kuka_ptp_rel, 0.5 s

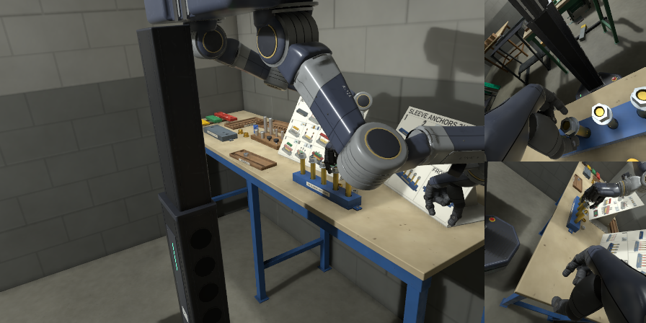R joints 84 50 -80 68 86 -90 -102, 376 -406 143, 0 0 -100, 14 99 0, 23, tips 16 20 124, 15 73 125, 7 43 74, -10 41 66, -21 39 60. L joints -1 63 -90 37 101 -93 -133, 432 17 118, 0 1 -100, 99 17 0, 25, tips 15 -19 125, 15 -74 126, 7 -44 69, -10 -40 61, -22 -40 54. Torso joints 809. Base. Camera -358 -833 595, 42 83 -35, 87 -48 -8

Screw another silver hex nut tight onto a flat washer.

R: PTP_REL {A1 0.05, A2 0.04, A3 0.01, A4 0.22, A5 0.01, A6 -0.06, A7 0.18}
R: GRIP(23.1)
L: PTP_REL {A1 3.00, A2 -0.05, A3 -1.04, A4 2.76, A5 2.37, A6 2.87, A7 5.62}
L: GRIP(26.0)
L: SET_middle({middle_x -0.1, middle_y 0.9, middle_z 2.7})
L: SET_ring({ring_x 0.3, ring_y 0.3, ring_z 2.9})
L: SET_little({little_x 0.6, little_y 0.9, little_z 3.2})
SET_torso({t1 -0.8})
